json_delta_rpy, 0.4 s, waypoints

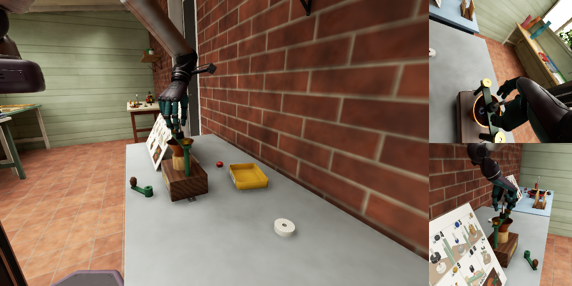R 438 -280 219, 0 0 -100, -89 -46 0, 44, tips 15 17 124, 24 76 125, 6 77 125, -10 41 66, -22 40 59. Base. Camera 93 -791 348, 67 68 -31, 71 -71 -2

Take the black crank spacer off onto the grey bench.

{"arm": {"position": {"x": 0.4, "y": 0.0, "z": -26.3}, "rotation": {"roll": 0.0, "pitch": 0.0, "yaw": 0.1}, "grip": 0.33, "thumb": {"thumb_x": 0.0, "thumb_y": 9.0, "thumb_z": 0.0}, "index": {"index_x": 0.0, "index_y": -9.0, "index_z": 0.0}, "middle": {"middle_x": 0.0, "middle_y": -9.0, "middle_z": 0.0}, "ring": {"ring_x": -0.1, "ring_y": -0.3, "ring_z": -0.1}, "little": {"little_x": 0.2, "little_y": 0.0, "little_z": 0.1}}, "base": {"forward": -0.3, "left": -0.3, "turn_left": 0.0}}
